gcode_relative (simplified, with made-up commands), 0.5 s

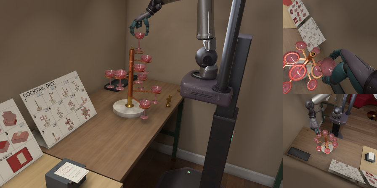R 500 -84 496, 0 1 -100, 84 54 0, 66, tips 15 7 124, 24 88 125, 6 88 126, -10 42 56, -22 42 51. Base. Camera -151 1326 775, 37 -84 -41, -90 -42 6

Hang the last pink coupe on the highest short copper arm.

G91 G1 X-0.3 Y2.3 Z-2.3 A-0.1 B0.2 C-0.1 S51.3
